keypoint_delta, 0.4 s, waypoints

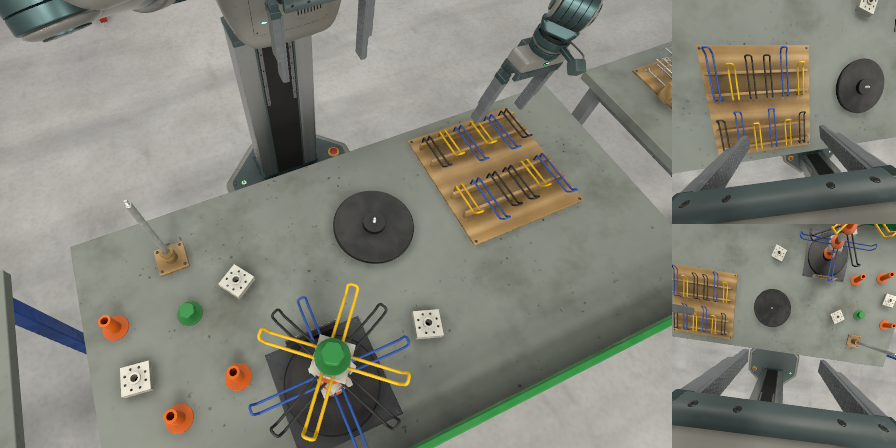R -16 500 578, 0 100 0, -92 0 -40, 128. L 384 742 702, -18 98 -2, -87 -17 -47, 128. Base. Camera 944, 1 88 47, 100 -1 0

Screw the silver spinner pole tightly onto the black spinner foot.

R499500500 L518498489535530516550479495 B500500500
